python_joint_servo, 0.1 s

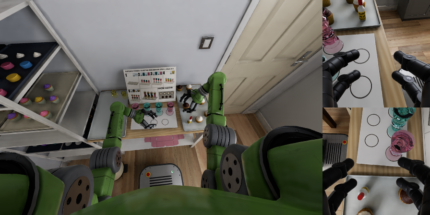R joints 18 -11 87 25 86 -141 42, 500 -207 195, -2 52 -85, 100 6 1, 66, tips 19 -41 146, 18 41 147, -18 41 146, -18 -41 147. L joints 3 -21 76 27 93 -117 25, 443 14 114, -13 -81 -57, -99 17 -1, 51, tips 18 34 146, 18 -34 147, -18 -34 147, -18 34 147. Torso joints 755. Base. Camera 103 -7 808, 54 -5 -84, -9 -100 0
right.servo_j([0.321, -0.198, 1.524, 0.430, 1.507, -2.467, 0.726])
right.gripper.move(0.066)
right.move_thumb(0.019, -0.041, 0.146)
right.move_index(0.018, 0.041, 0.147)
right.move_middle(-0.018, 0.041, 0.146)
right.move_ring(-0.018, -0.041, 0.147)
left.servo_j([0.054, -0.367, 1.325, 0.471, 1.625, -2.044, 0.433])
left.gripper.move(0.051)
left.move_thumb(0.018, 0.034, 0.146)
left.move_index(0.018, -0.034, 0.147)
left.move_middle(-0.018, -0.034, 0.147)
left.move_ring(-0.018, 0.034, 0.147)
torso.move(0.755)
base.move(0.000, 0.000, 0.000)

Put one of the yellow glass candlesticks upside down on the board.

right.servo_j([0.344, -0.168, 1.511, 0.350, 1.650, -2.446, 0.715])
left.servo_j([0.134, -0.289, 1.352, 0.405, 1.613, -2.212, 0.471])
